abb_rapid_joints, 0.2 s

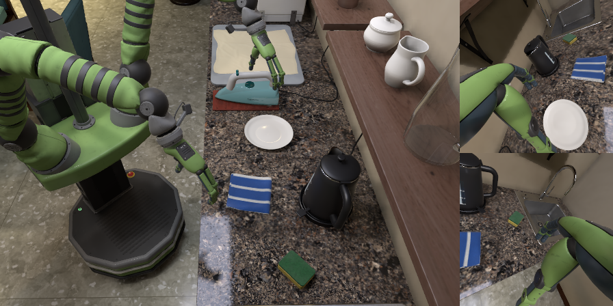R joints -46 32 -20 87 -34 43 46, 665 13 254, 0 0 -100, 100 0 0, 118, tips 15 -28 141, 23 110 144, 6 110 144. L joints 10 -7 -10 106 -1 39 -38, 511 477 286, 4 7 -100, -99 16 -2, 118, tips 15 26 141, 23 -109 144, 6 -109 144. Torso joints 480. Camera 1096 -303 991, -45 47 -76, 72 70 1
T_ROB_R: MoveAbsJ [-46.2,32.5,-20.2,86.5,-34.4,42.9,46.1], vmax, fine, tool0;
T_ROB_R: g_MoveTo 118.1;
T_ROB_R: Set_thumb [15.1,-27.7,140.8];
T_ROB_R: Set_index [23.2,110.1,143.8];
T_ROB_R: Set_middle [6.2,110.4,143.8];
T_ROB_L: MoveAbsJ [10.1,-7.1,-10.5,106.3,-1.2,39.0,-37.8], vmax, fine, tool0;
T_ROB_L: g_MoveTo 118.1;
T_ROB_L: Set_thumb [15.2,26.3,141.1];
T_ROB_L: Set_index [23.1,-109.2,143.8];
T_ROB_L: Set_middle [6.0,-109.4,143.7];
Set_torso [480.0];

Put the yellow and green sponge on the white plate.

T_ROB_L: MoveAbsJ [7.5,-5.2,-8.5,107.1,-1.3,36.3,-41.2], vmax, fine, tool0;
T_ROB_L: g_MoveTo 117.0;
T_ROB_L: Set_thumb [15.2,24.3,142.1];
T_ROB_L: Set_index [23.1,-107.2,143.8];
T_ROB_L: Set_middle [6.0,-107.5,143.7];
